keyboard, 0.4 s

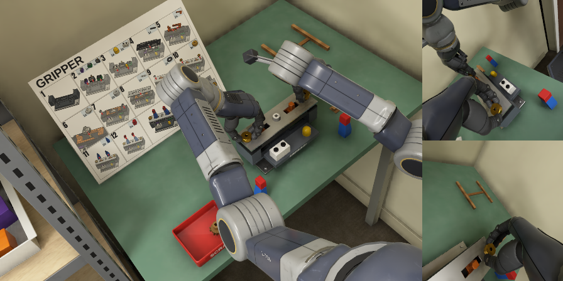R 91 829 741, -1 100 0, 46 0 89, 18, tips 14 30 124, 24 62 126, 6 63 125, -10 43 56, -22 42 51. L -51 828 633, 0 100 1, -94 0 -35, 18, tips 16 -29 124, 24 -62 126, 6 -61 125, -10 -43 56, -22 -42 51. Base. Camera 940, -13 79 60, 99 16 0

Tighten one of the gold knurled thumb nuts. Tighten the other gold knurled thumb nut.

R> q1 z8 thumb -2 -16 4 index 0 11 2 middle 0 10 2 L> d1 q1 z7 thumb 0 15 3 index 1 -10 2 middle 0 -12 3
